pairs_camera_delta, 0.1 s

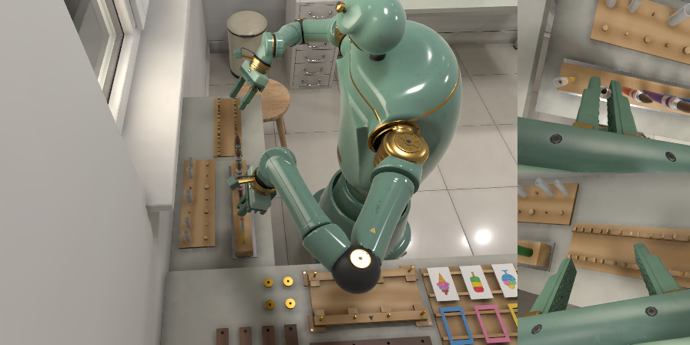R -70 -241 1323, -54 75 38, -41 -63 66, 66. L -44 97 1059, -42 56 72, -8 -81 58, 10. Base. Camera 1809, 0 -58 -81

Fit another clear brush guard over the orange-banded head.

R: position x=+0 y=+0 z=+0 | L: position x=+0 y=+1 z=+1 grip=+13 | base forward=+0 left=+0 turn_left=+0.0
